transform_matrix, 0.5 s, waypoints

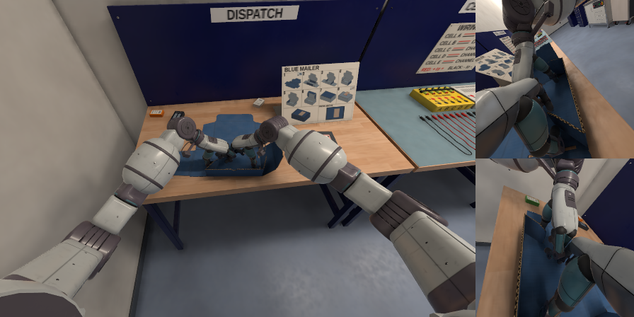R 675 17 20, 0 1 -100, 46 89 1, 72, tips 21 -6 153, 20 119 155, 9 55 86. L 650 112 20, 2 -4 -100, -29 96 -5, 21, tips 23 -29 133, 25 -86 135, 9 -54 93. Base. Camera 102 5 695, 65 3 -76, 5 -100 0
right matrix: -0.890 0.457 -0.004 0.675 0.457 0.890 0.010 0.017 0.008 0.007 -1.000 0.020; gripper: 0.072; thumb: 0.021 -0.006 0.153; index: 0.020 0.119 0.155; middle: 0.009 0.055 0.086
left matrix: -0.957 -0.288 0.019 0.650 -0.289 0.956 -0.043 0.112 -0.005 -0.047 -0.999 0.020; gripper: 0.021; thumb: 0.023 -0.029 0.133; index: 0.025 -0.086 0.135; middle: 0.009 -0.054 0.093
base: 0.000 0.000 0.000

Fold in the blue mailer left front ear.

right matrix: -0.893 0.451 -0.002 0.673 0.451 0.893 0.001 0.015 0.002 0.000 -1.000 0.003; gripper: 0.057; thumb: 0.022 0.008 0.155; index: 0.022 0.108 0.156; middle: 0.009 0.054 0.082
left matrix: -0.919 -0.393 0.012 0.657 -0.394 0.919 -0.030 0.130 0.000 -0.032 -0.999 0.039; thumb: 0.024 -0.029 0.133; index: 0.025 -0.087 0.135
